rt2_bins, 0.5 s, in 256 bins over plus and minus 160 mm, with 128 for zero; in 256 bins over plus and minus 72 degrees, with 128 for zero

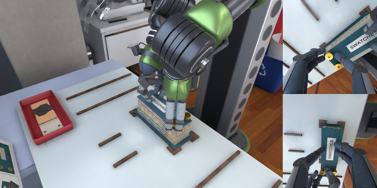R 463 117 106, 0 0 -100, -98 -18 0, 20, tips 0 -19 146, 12 18 146, -12 18 146. L 481 217 95, 2 1 -100, -71 -71 -2, 22, tips 0 20 145, 12 -19 146, -12 -19 146. Base. Camera 749 465 446, -46 -66 -60, -81 59 -3

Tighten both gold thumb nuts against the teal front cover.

0 128 128 128 128 128 128 215 128 128 128 128 128 128 128 128 128 128 128 128 128 128 128 229 128 123 128 128 131 128 128 131 128 128 128 128
